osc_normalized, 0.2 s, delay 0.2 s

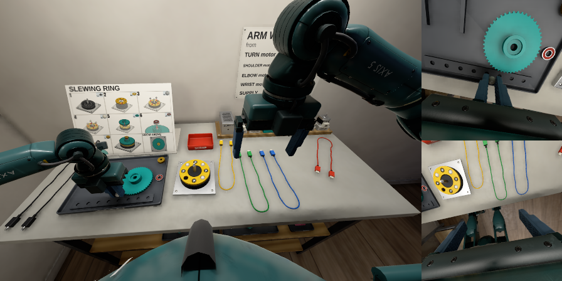R 326 -132 256, 0 0 -100, 0 -100 0, 110. L 362 281 51, 0 0 -100, 4 -100 0, 15. Base. Camera 113 -4 479, 75 -4 -66, -6 -100 0

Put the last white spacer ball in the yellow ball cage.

[0.000, 0.000, 0.000, 0.000, 0.000, 0.000, -1.00, 0.058, -0.261, 0.057, 0.000, 0.000, 0.000, 0.85, 0.000, 0.000, 0.000]
